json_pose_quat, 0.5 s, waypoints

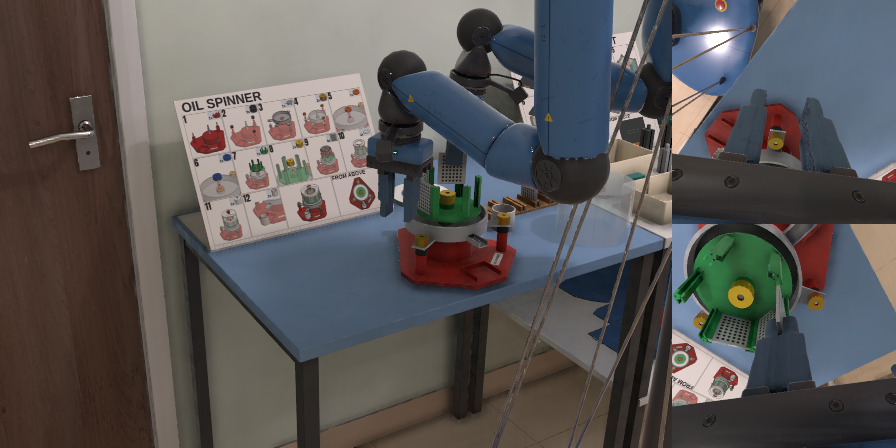R 352 -9 219, 11 9 -99, -64 77 0, 2. L 337 172 183, 0 0 -100, 99 17 0, 32. Base. Camera -423 1219 749, 59 -69 -42, -76 -65 -1
{"right": {"position": [0.352, -0.009, 0.219], "rotation": [0.069, -0.340, 0.938, 0.024], "gripper": 0.002}, "left": {"position": [0.337, 0.172, 0.183], "rotation": [0.000, -0.644, -0.765, -0.002], "gripper": 0.032}, "base": [0.000, 0.000, 0.000]}

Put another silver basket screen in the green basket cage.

{"right": {"position": [0.351, -0.009, 0.189], "rotation": [0.068, -0.333, 0.940, 0.023], "gripper": 0.000}, "left": {"rotation": [-0.002, -0.649, -0.761, -0.003]}, "base": [-0.001, 0.000, 0.000]}
